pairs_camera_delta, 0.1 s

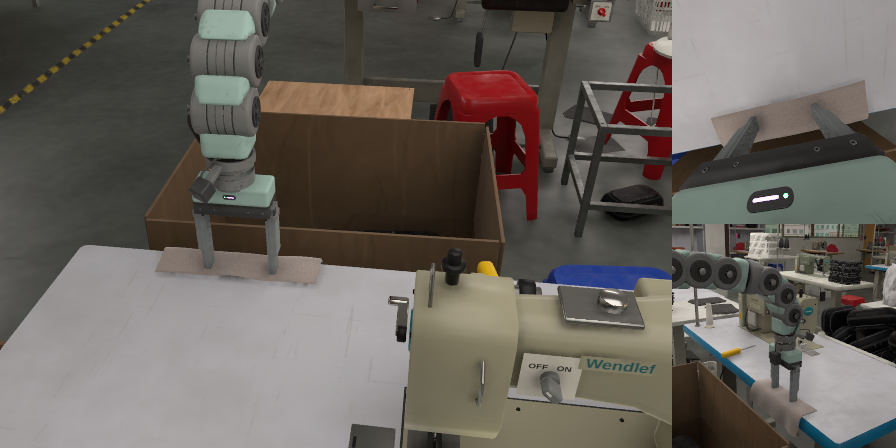R -146 57 1050, 0 83 55, -99 -8 12, 90. Base. Camera 641, 0 -83 -55

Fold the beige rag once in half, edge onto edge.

position x=+1 y=+4 z=+3 rotation rx=-0.2 ry=+0.0 rz=+0.0 | base forward=+8 left=+0 turn_left=+0.0
